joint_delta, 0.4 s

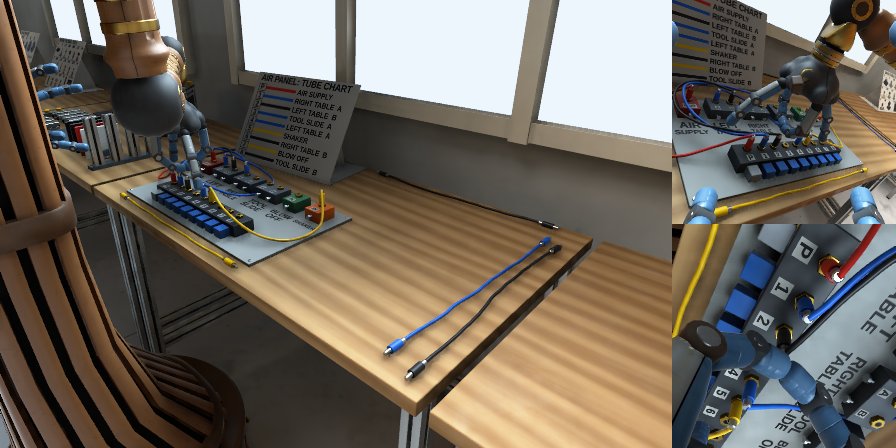R joints -81 -8 22 106 3 -99 73, 305 90 95, 0 0 -100, 97 -24 0, 0, tips 0 -7 162, 121 0 174, 0 8 162, -121 0 174. L joints 13 -56 33 98 126 -90 34, 122 297 244, 84 -55 2, -19 -26 95, 195, tips 0 110 179, 110 0 179, 0 -109 179, -109 0 179. Torso joints 622. Camera -220 -1006 505, 63 64 -44, 72 -70 0

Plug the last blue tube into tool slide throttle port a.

R501502500505499493499500t500503498i500500500m500496497r500500500 L500500500499500500500500t500501500i500500500m500500500r499500500
